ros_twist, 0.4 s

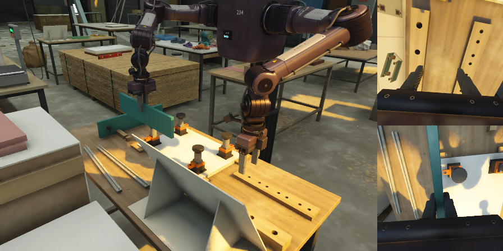R 543 -95 219, 0 0 -100, -99 -13 0, 14. L 412 403 153, 0 0 -100, -98 -22 0, 68. Base. Camera 987 887 625, -52 -75 -42, -82 57 1

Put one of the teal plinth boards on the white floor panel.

right_twist: {linear: {x: -0.016, y: 0.118, z: -0.007}, angular: {x: 0.00, y: 0.00, z: 0.00}}
right_gripper: {position: 0.000}
left_twist: {linear: {x: 0.000, y: 0.000, z: 0.000}, angular: {x: 0.00, y: 0.00, z: 0.00}}
left_gripper: {position: 0.068}
cmd_vel: {linear: {x: 0.000, y: 0.000}, angular: {z: 0.000}}
